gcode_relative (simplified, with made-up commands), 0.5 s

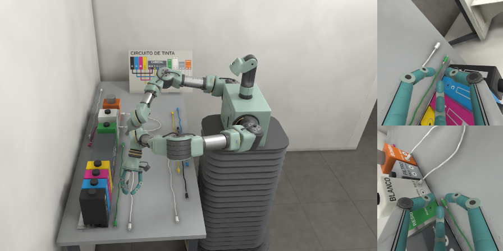R 584 -154 112, 20 -61 -77, -24 73 -64, 24, tips 0 -20 147, 17 10 146, -17 10 147. L 584 309 111, 20 61 -77, 24 73 64, 24, tips 0 20 147, 17 -10 147, -17 -10 147. Base. Camera 466 1376 1181, -10 -82 -56, -99 9 4

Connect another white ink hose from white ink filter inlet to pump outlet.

T1 G91 G1 X-4.2 Y43.6 Z-36.0 A-0.3 B-0.3 C-13.5 S24.0
T2 G91 G1 X-4.6 Y53.6 Z-36.0 A-0.4 B0.3 C13.5 S24.0
